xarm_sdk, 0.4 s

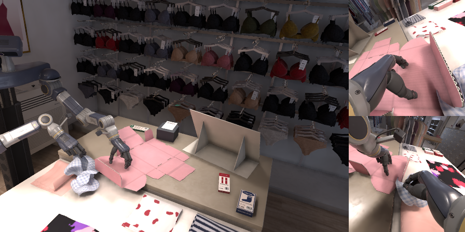R 562 -22 72, 23 36 -90, 96 -26 14, 0, tips 19 66 117, 25 69 125, 4 62 124, -10 43 56, -22 42 51. L 738 73 18, 7 -27 -96, -99 -12 -3, 82, tips 14 5 124, 24 -93 125, 8 -91 125, -9 -41 64, -21 -39 58. Base. Camera 1460 -783 820, -40 82 -41, 88 46 7
right.set_servo_cartesian([561.7, -22.0, 72.1, 171.4, -23.7, 78.1])
right.set_gripper_position(0)
right.move_thumb(18.8, 65.9, 117.1)
right.move_index(24.9, 68.7, 125.0)
right.move_middle(4.1, 62.3, 123.7)
right.move_ring(-9.8, 42.8, 55.7)
right.move_little(-21.8, 41.5, 50.9)
left.set_servo_cartesian([738.0, 72.5, 18.2, -177.9, -16.1, -83.9])
left.set_gripper_position(729)
left.move_thumb(14.5, 5.5, 123.6)
left.move_index(23.9, -93.0, 125.3)
left.move_middle(7.8, -90.8, 124.6)
left.move_ring(-9.5, -40.7, 64.4)
left.move_little(-21.4, -39.0, 58.3)
base.move(0.0, 0.0, 0.0)

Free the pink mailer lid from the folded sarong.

right.set_servo_cartesian([566.1, -28.1, 65.7, 171.2, -23.8, 78.2])
right.move_thumb(18.1, 75.5, 111.5)
right.move_index(21.9, 55.1, 121.2)
right.move_middle(5.4, 55.6, 119.4)
right.move_ring(-10.0, 43.0, 55.4)
right.move_little(-21.2, 41.1, 51.3)
left.set_servo_cartesian([737.5, 73.6, 8.7, -177.9, -15.9, -83.7])
left.set_gripper_position(596)
left.move_thumb(14.8, -1.0, 124.2)
left.move_index(23.8, -92.4, 125.8)
left.move_middle(6.4, -93.6, 125.3)
left.move_ring(-9.5, -40.7, 64.0)
left.move_little(-21.3, -39.0, 59.0)
base.move(-0.1, 0.1, 0.0)
